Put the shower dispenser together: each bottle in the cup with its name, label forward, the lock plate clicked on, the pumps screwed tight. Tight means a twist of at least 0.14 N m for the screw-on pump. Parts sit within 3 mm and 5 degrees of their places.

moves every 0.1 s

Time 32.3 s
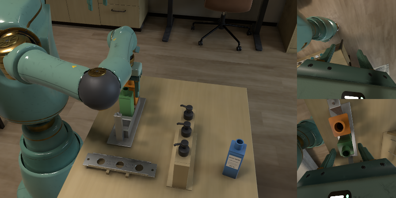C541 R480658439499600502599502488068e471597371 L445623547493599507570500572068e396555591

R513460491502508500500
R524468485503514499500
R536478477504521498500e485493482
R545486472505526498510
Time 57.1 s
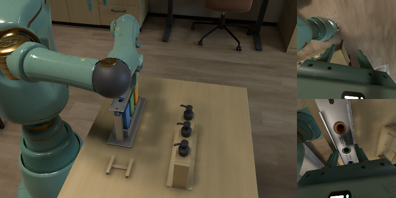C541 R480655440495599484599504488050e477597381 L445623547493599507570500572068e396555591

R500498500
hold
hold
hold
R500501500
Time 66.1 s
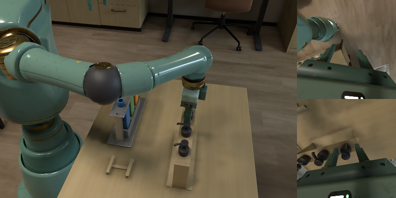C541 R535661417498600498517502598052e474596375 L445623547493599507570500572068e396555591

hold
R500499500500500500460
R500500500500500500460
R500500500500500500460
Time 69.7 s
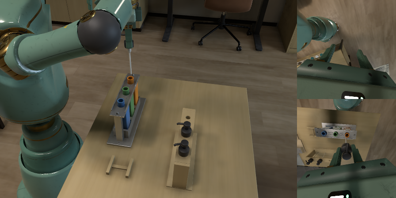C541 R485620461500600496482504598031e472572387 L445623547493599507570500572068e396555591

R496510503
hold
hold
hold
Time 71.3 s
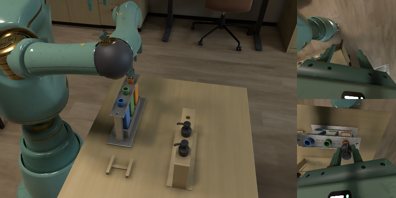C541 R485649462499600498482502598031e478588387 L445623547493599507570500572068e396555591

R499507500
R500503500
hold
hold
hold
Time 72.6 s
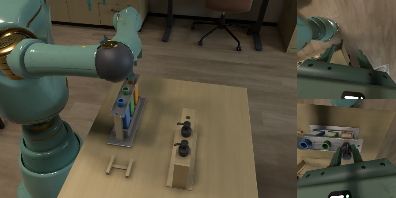C541 R485653461500600498482502598031e479590387 L444623547493599507570500572068e396555591

R501507500500513500500
R500501500500526500500
R500501500500541500500
R500501500500552500500
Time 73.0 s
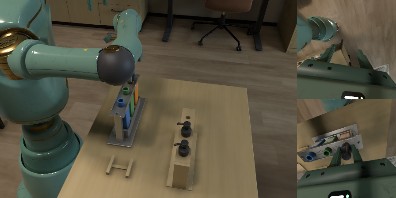C541 R486655460499600498527502596031e479593387 L445623547493599507570500572068e396555591

R500500500500557501500
R500500500500558501500
R500500500500558500500
R500500499500558500500
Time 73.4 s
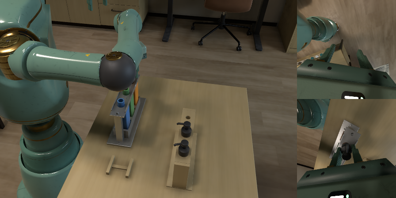C541 R485655457497600500590502544031e480597387 L445623547493599507570500572068e396555591

R500500499500558500500
R500500500500558500500
R499500500500558500500
R499500500500557500500
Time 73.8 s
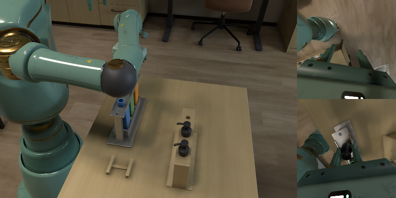C541 R482655455498600502592502462031e480602386 L445623547493599507570500572068e396555591

R499500500500557500500
R499500500500558500500
R499500500500557500500
R500499500500557500500
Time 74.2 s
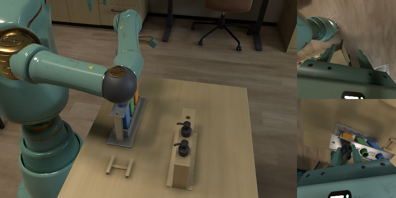C541 R479655456500600502533502405031e480607387 L445623547493599507570500572068e396555591

R500499500501557500500
R499500501501558500500e499518502
R499500501501557500500
R499500501500558500500
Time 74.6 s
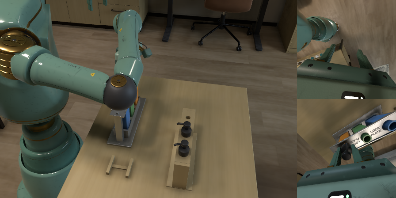C541 R478655459502600501451502413031e480613387 L445623547493599507570500572068e396555591

R499500501500557500500
R499500501501557500500
R500500501501557500500e499509501
R500500501500554500500e500503501
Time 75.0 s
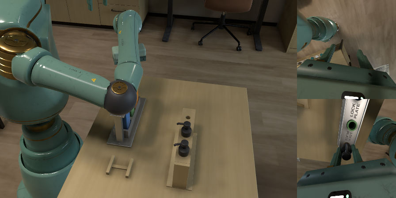C541 R479655462502600500402502478031e480619389 L445623547493599507570500572068e396555591

R501500501500543500500
R500500501500531499500
R500499500500516499500
hold
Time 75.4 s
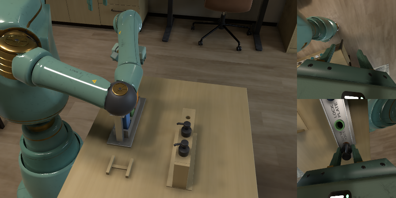C541 R481655463502600499401502516031e479620389 L445623547493599507570500572068e396555591

R500500500500501500500
R500500500
hold
R500499500500499500516
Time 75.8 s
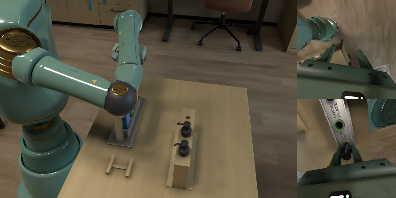C541 R481655463501600499401501516031e479620390 L445623547493599507570500572068e396555591

hold
hold
hold
R499498499500499499500
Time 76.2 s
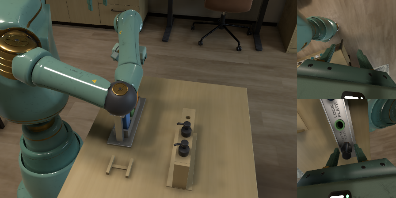C541 R481655463501600499401502516047e480620390 L445623547493599507570500572068e396555591

R499490499500492499500
R500480499500482500500
R501472499500472500500
R501471500500465500500
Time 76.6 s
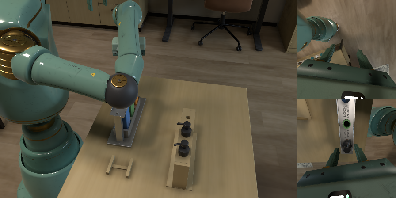C541 R480646462502600500401502484047e481614389 L445623547493599507570500572068e396555591

R500479500500457500500
R500490500500451500500
R500497499500447500500
R499499499500444500500
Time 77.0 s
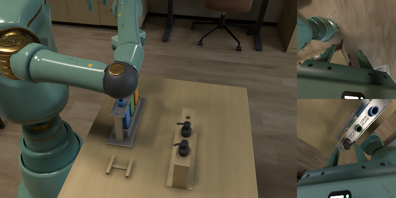C541 R479642460502600501430502429047e481604388 L445623547493599507570500572068e396555591

R499499500500444500500
R499499500501443500500
R500500500501443500500
R500500500500444500500
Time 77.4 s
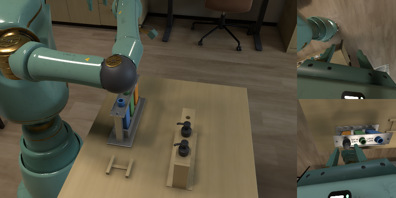C541 R479642457500600503516503401047e480599387 L445623547493599507570500572068e396555591

R500500500500444499500
R500500500500444499500
R499500499500444500500
R500499500500444500500
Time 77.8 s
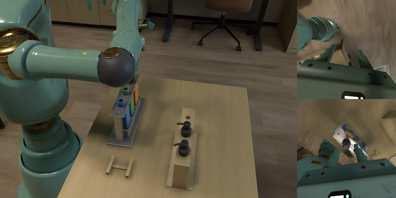C541 R482642455499600502583502445047e479594387 L445623547493599507570500572068e396555591

R500499500501444500500
R500499500501444500500
R499500500500443500500
R499499500500443500500
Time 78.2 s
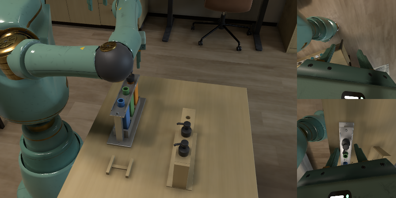C541 R484642456498600501597502525047e479590386 L445623547493599507570500572068e396555591

R499499500500444500500
R500499499500444500500
R500500499500444500500
R500500500500444500500
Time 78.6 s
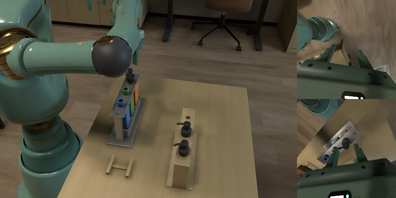C541 R486642459498600499547502588047e478586386 L445623547493599507570500572068e396555591

R499499500500443500500
R499500500500444500500
R499503500500446500500
R500507500500448500500
